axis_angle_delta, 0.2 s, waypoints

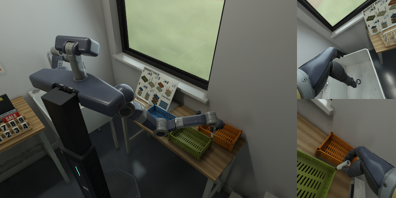R 456 -640 172, 4 -1 -100, 95 -30 4, 11, tips 15 36 123, 23 62 125, 6 62 124, -10 43 56, -22 42 51. L 380 442 400, 0 0 -100, -100 0 0, 96, tips 15 12 123, 21 -106 124, 4 -106 125, -13 -107 122, -28 -104 102. Base. Camera -513 -695 1138, 68 39 -62, 48 -88 -3

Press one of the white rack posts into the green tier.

right position: 0.0 0.0 -0.1; gripper: 0.0; thumb: 0.1 1.5 -0.6; index: -0.1 -0.9 -0.3; middle: 0.0 -0.6 -0.3; ring: 0.0 0.0 -0.1; little: 0.1 -0.1 0.0
left position: 0.0 0.0 0.0; rotation: -1.00 0.07 0.06 0.1
base: 0.0 0.0 0.0
